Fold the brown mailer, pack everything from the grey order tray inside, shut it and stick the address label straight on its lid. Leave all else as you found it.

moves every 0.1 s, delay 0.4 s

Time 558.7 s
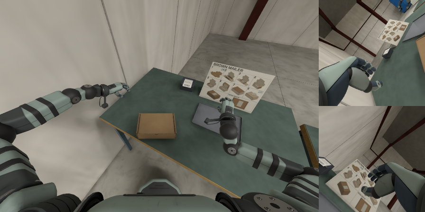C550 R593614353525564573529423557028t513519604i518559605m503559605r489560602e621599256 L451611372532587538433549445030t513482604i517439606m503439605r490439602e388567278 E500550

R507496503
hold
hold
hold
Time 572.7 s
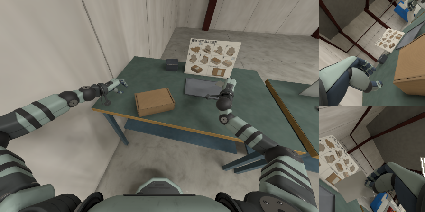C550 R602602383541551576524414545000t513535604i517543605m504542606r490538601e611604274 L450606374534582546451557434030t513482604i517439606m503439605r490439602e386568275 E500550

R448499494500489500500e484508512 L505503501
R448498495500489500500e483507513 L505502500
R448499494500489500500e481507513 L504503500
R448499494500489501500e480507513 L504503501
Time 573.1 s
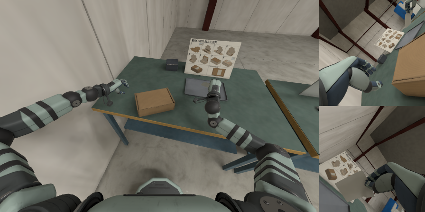C550 R578602381528552581517414549000t513535604i517543605m504542606r490538601e606607278 L452607375534582546451557434030t513482604i517439606m503439605r490439602e387568277 E500550

R448499494500489501500e479506513 L505503501501500500500
R449499495500489500500e477506513 L505503501
R448499495501489500500e476505512 L505502501
R448499494501489500500e475505512 L505502501
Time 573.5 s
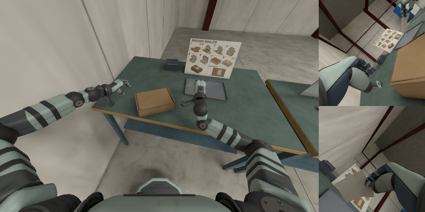C550 R555602379515552584508414551000t513535604i517543605m504542606r490538601e599610283 L454609376535582545451557434030t513482604i517439606m503439605r490439602e388569279 E500550

R449499494500489500500e475503512 L505503500500501500500
R449500494500489500500e475502511 L505503500
R449498494500489501500e473501511 L505503501
R449499495500489500500e473501510 L505503501
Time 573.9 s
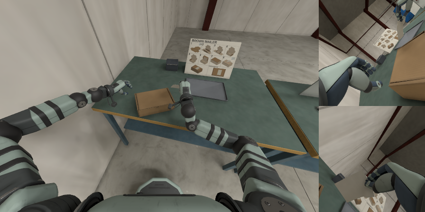C550 R531602378500551586500414551000t513535604i517543605m504542606r490538601e589613289 L456610377535582546451558435030t513482604i517439606m503439605r490439602e390569280 E500550

R453499495500490500500e474501509 L504502501
R471499496500494500500t500512495m500494496 L503501500
hold
hold
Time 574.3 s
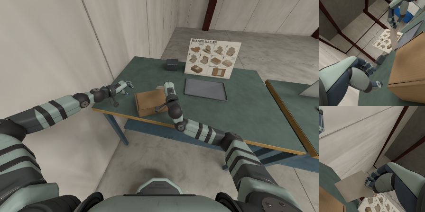C550 R508602376486551585492414551000t513535604i517543605m504542606r490538601e578614294 L458612378535582546450558435030t513482604i517439606m503439605r490439602e391570282 E500550

hold
hold
hold
R501499498
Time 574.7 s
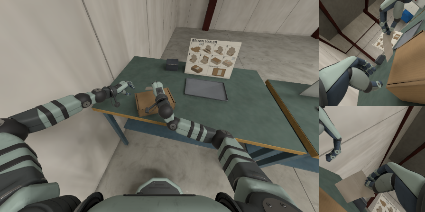C550 R494601375479552583487414550000t513534604i517543605m504542605r490538601e571614296 L459613378535582545450558435030t513482604i517439606m503439605r490439602e392570283 E500550

hold
R502499498
hold
hold
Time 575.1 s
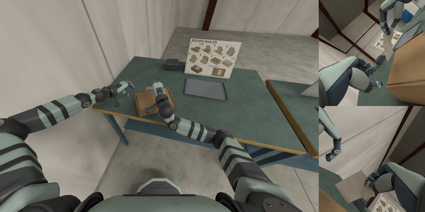C550 R494601375479552583487414550000t513534604i517543605m504542605r490538601e571614296 L459613378535582546450558435030t513482604i517439606m503439605r490439602e392570283 E500550

hold
R499505502501498495500
R498510505503496490500
R498513506503496491500
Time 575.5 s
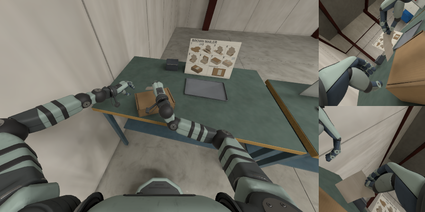C550 R494601374479552583487414550000t513534604i517543605m504542605r490538601e572614296 L459613378535582546450558435030t513482604i517439606m503439605r490439602e392570283 E500550

R499514505502497493500
R500514503501498496500
R500515499
R502515494e498509494
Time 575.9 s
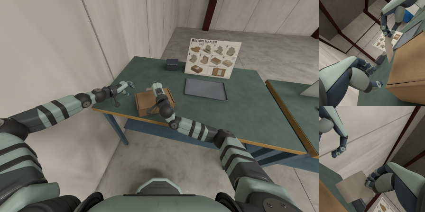C550 R493604376481551584477415547000t513534604i517543605m504542605r490538601e573613296 L459613378535582546450558435030t513482604i517439606m503439605r490439602e392570283 E500550

R503514490e500510493
R504514489e501509494
R504514489
R503514489
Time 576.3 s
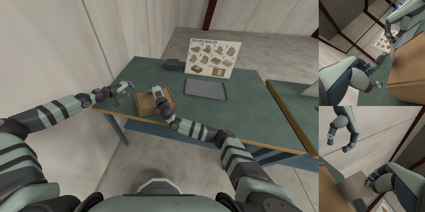C550 R493611377481551584472416545000t513534604i517543605m504542605r490538601e573613296 L459613378535582546450558435030t513482604i517439606m503439605r490439602e392570283 E500550

R503514489
R503515490
R503513491
R502509494
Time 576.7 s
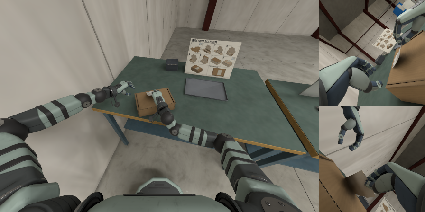C550 R494618373481551584472415545000t513534604i517543605m504542605r490538601e574617293 L459613378535582546450558435030t513482604i517439606m503439605r490439602e392570283 E500550

hold
hold
hold
hold
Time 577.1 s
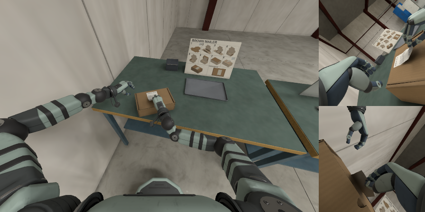C550 R495624369481551584472416546000t513534604i517543605m504541605r490538601e575620290 L459613378535582546450558435030t513482604i517439606m503439605r490439602e392570283 E500550

L522503508
L543507517
L551509521
L551509520
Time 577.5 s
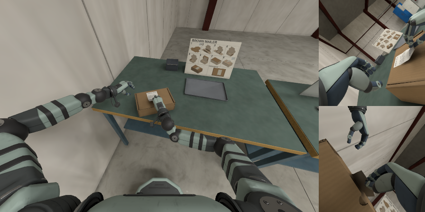C550 R495624369481551584472415545000t513534604i517543605m504541605r490538601e574620290 L459613378535582546450558435030t513482604i517439606m503439605r490439602e392570283 E500550

L550509519
Re499500500 L546508518e541513525
L532511512
L515515504501500501500
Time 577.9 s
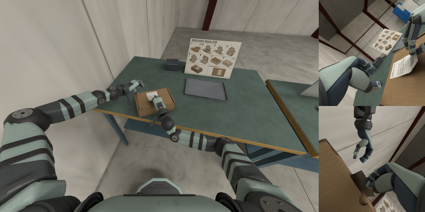C550 R495624369481551584472415545000t513534604i517543605m504541605r490538601e574620290 L476616386535582545450557435030t513482604i517439606m503439605r490439602e401571292 E500550

L504516500
L500515499
L500509499
hold
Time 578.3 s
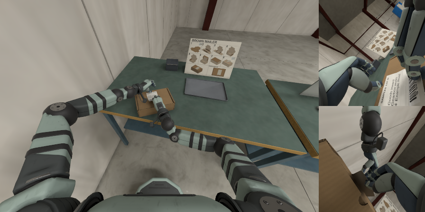C550 R494625369481551584472415546000t513534604i517543605m504541605r490538601e574620290 L492622392535582545450557435030t513482604i517439606m503439605r490439602e417576302 E500550

L501505499t499505501
Lt499506501
Rt501510497i500494498m500496498
Rt500503499i500498499m500499499 Lt499508501
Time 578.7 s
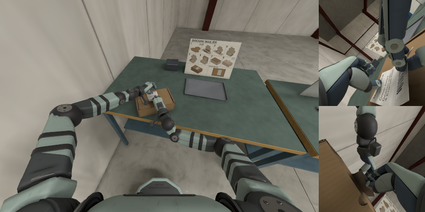C550 R495625370481551584472415545000t513534604i517543605m504541605r490538601e574620291 L493626393535581546450558436026t513478604i517439606m503439605r490439602e419579304 E500550

Rt500499500i500501500m500501500
Rr500501500 Lt499509502
Rt500499500i500501500m500501500r500502500 Lt500509502
Rt500499500i500501500m500501500 Lt500510502
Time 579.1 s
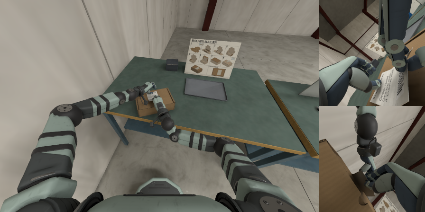C550 R495625370481551584472415545000t513534604i518543605m504542605r490538601e574620291 L493626393535581546450558436026t513478603i517439606m503439605r490439602e419579304 E500550

Rt500497500i500503500m500503500r500504500 Lt500511501
Rt499492500i500507500m500509500r500509500
Rt499488500i500509500m500511500r500515501 Lt499512501
Rt499488500m499509500r500512501
